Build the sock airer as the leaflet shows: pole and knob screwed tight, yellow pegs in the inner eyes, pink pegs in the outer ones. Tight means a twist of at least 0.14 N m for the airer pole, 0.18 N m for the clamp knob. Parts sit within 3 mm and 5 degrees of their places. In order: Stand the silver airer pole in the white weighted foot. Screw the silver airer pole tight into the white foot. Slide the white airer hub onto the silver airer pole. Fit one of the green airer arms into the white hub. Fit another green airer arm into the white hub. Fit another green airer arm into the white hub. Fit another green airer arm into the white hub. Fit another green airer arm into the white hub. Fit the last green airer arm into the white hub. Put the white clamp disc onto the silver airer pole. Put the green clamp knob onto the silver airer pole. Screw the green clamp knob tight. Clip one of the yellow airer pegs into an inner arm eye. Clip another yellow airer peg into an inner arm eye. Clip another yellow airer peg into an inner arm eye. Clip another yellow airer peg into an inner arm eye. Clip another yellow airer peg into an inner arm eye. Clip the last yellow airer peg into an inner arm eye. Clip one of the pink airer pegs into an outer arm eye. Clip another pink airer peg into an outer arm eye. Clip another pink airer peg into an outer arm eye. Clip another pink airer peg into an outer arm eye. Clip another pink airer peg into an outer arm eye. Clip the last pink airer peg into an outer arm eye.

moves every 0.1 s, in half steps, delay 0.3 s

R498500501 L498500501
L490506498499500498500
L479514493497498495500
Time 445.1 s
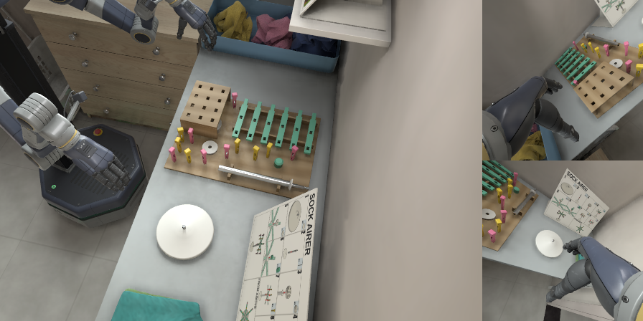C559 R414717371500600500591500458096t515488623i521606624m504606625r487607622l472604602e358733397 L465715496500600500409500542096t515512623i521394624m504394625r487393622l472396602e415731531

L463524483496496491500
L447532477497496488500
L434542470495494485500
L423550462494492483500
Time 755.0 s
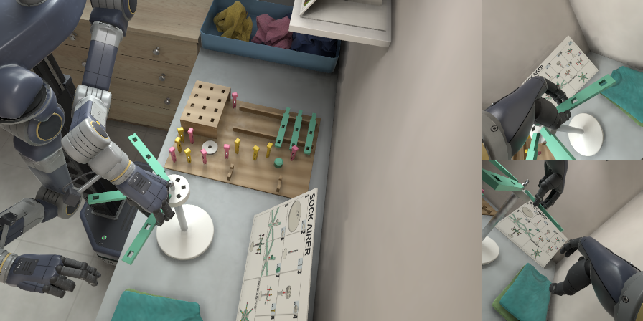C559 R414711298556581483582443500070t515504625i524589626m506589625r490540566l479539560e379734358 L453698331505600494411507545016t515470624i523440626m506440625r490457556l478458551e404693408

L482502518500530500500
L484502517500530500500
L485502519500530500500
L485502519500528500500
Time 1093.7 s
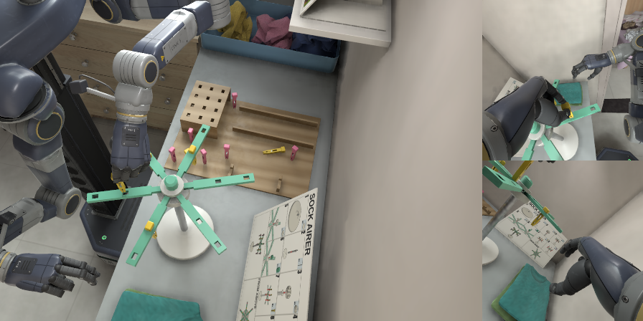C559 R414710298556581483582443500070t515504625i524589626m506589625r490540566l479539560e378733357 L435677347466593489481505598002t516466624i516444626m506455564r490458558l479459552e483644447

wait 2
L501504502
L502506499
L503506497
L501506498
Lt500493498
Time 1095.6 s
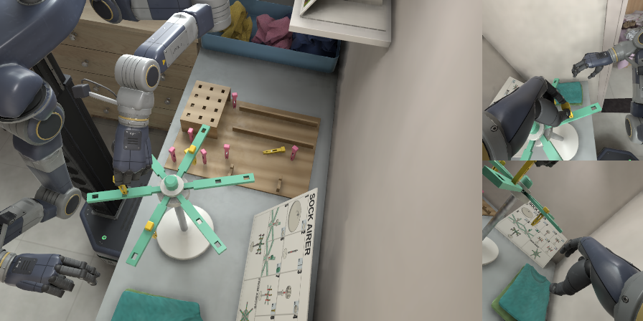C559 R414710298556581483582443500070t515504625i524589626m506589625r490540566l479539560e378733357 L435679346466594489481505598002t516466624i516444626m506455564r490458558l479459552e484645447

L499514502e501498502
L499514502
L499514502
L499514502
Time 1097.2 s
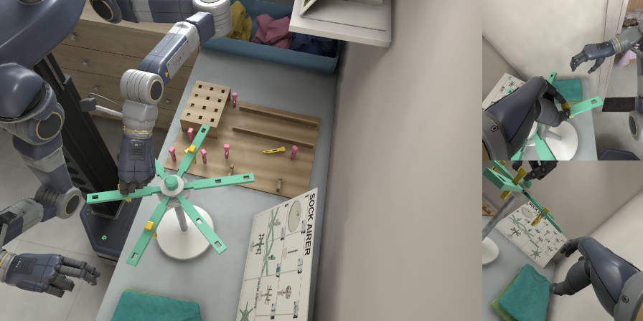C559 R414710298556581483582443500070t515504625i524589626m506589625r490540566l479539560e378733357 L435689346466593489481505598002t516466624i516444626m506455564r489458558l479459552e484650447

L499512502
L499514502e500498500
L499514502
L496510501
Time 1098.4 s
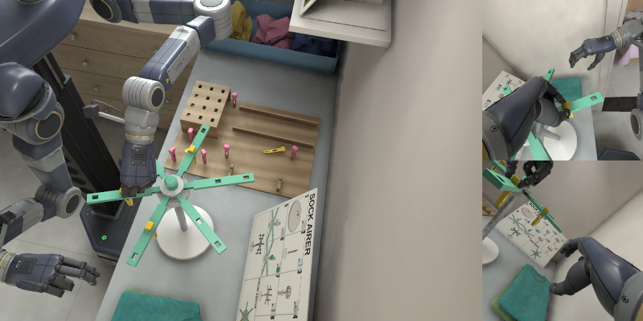C559 R414710298556581483582443500070t515504625i524589626m506589625r490540566l479539560e378733358 L435695346466593488481505598002t515467624i516445626m506455564r489458558l479459552e485652447

hold
hold
hold
Lt500497500i501504499
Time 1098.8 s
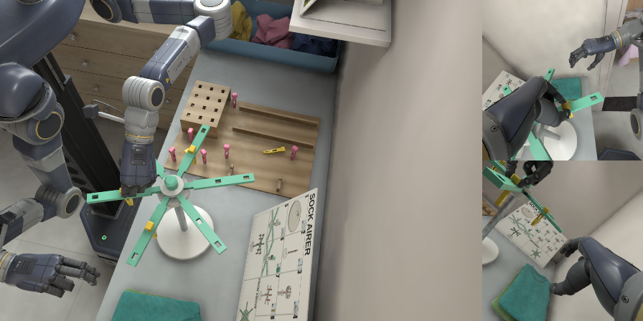C559 R414710298556581483582443500070t515504625i524589626m506589625r490540566l479539560e378733358 L435694346466593489481505598002t515467624i516444626m506455564r489458558l479459552e485652447

Lt500499500i500501500
Lt500501500i500498500
Lt500502500i499497500
Lt500504499i499496499
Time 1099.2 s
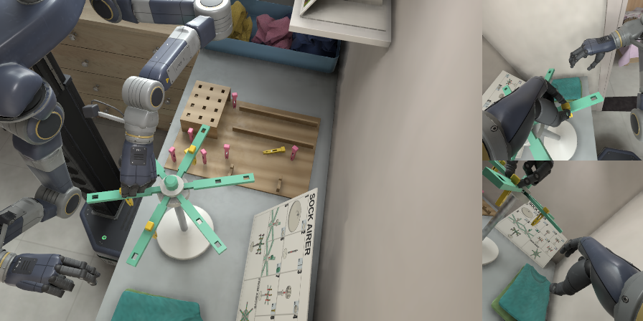C559 R414710298556581483582443500070t515504625i524589626m506589625r490540566l479539560e378733358 L435694346466593489481505598003t515467624i516444626m506455564r489458558l479459552e485652447

Lt500508500i499490500m500500502r500501502l500501502
Lt500506500i499491500m500502504r500501505l500501504
Lt500502500m500501503r500501505l500501505
Lm500502505r501501505l500501504
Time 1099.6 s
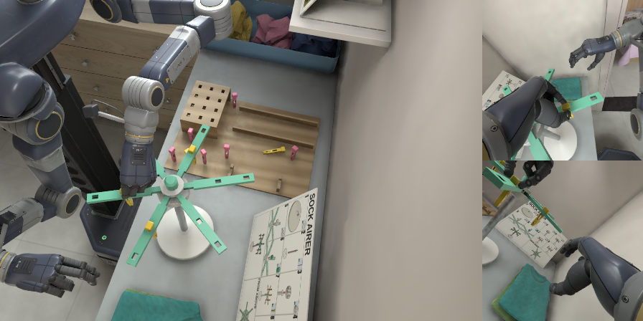C559 R414710298556581483582443500070t515504625i524589626m506589625r490540566l479539560e378733358 L435694346466593489481505598008t515470624i516441626m506455564r489458558l479459552e485652447

Lt500499500m500502504r501501504l500501503
Lm500501504
Lr500500501l500500501
Lm500499502l500500501
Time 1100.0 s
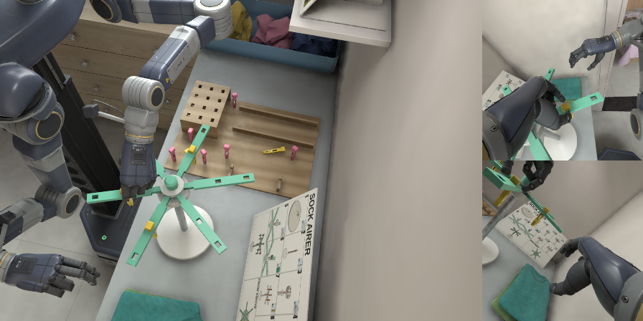C559 R414710298556581483582443500070t515504625i524589626m506589625r490540566l479539560e378733358 L435694346466593489481505598014t515474624i515432626m506457569r490460564l479461558e485652447

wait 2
L502488506m500499501
L506474513m500499501
L510460526m500499501
L514452542
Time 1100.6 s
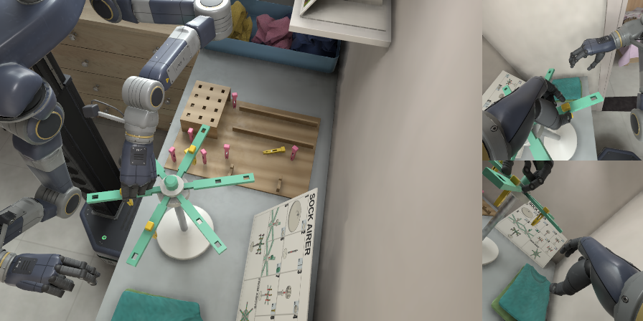C559 R414710298556581483582443500070t515504625i524589626m506589625r490540566l479539560e378733358 L435694346466593489481505598014t515474624i515432626m506458573r490460566l479461560e485652447

L524458562e513478561
L534472580502498499500
R499500502 L538484589502496499500
L539494593503494497500e511496595
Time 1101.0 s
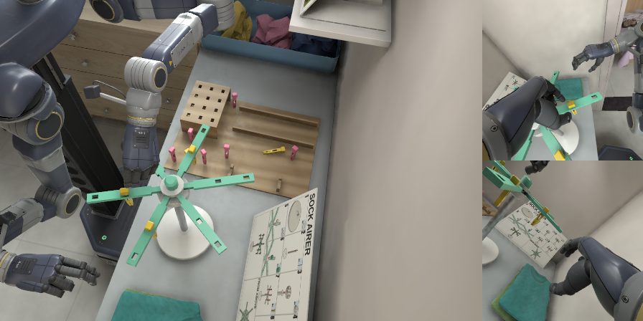C559 R414710298556581483582443500070t515504625i524589626m506589625r490540566l479539560e378733358 L438684353466593488481505598015t515474624i515432626m506457574r490460566l479461560e486649452

L539504593505490494500
L539510591505486494500e495492597
L537514591507484494500
L535516592508484491500
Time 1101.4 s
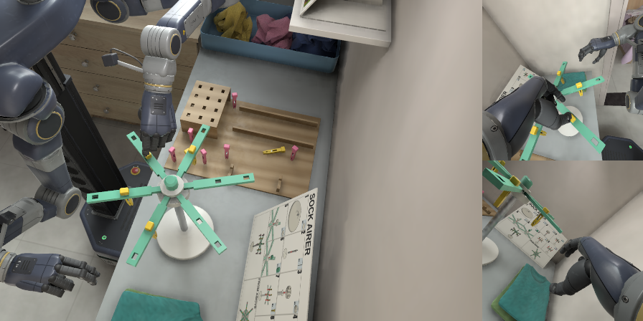C559 R414710298556581483582443500070t515504625i524589626m506589625r490540566l479539560e378733357 L447681372469594488476504597015t515474624i515432626m506457574r490460566l479461560e489646472

L535526590507482490500e474496591
L532538582507480490500
L525556572509478489500
L518572561509478489500e477498548
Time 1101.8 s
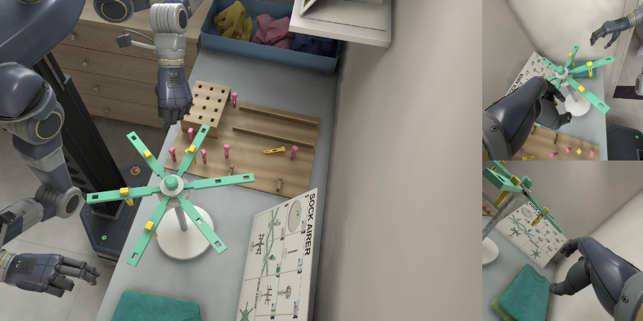C559 R414710298556581483582443500070t515504625i524589626m506589625r490540566l479539560e378733358 L455684392476596489465502594015t515474624i515432626m506457574r490460566l479461560e487646493

L513584550507478490500
L509590539507478490500
L504592528506482492500
L499594519505486494500
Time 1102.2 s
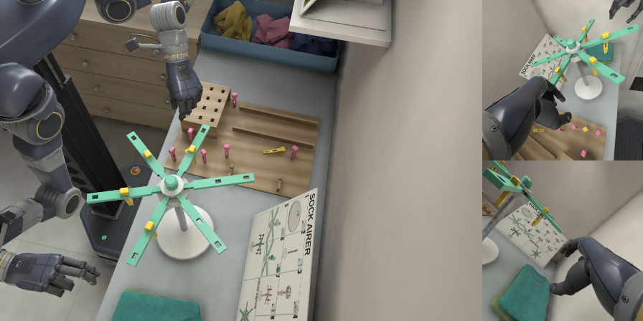C559 R414710298556581483582443500070t515504625i524589626m506589625r490540566l479539560e378733357 L461697407485599491449500586015t515474624i515432626m506457574r490460566l479461560e481646508

L498598513505490494500e517558480
L494600508
L493598504501498498500
L494596502e497576490
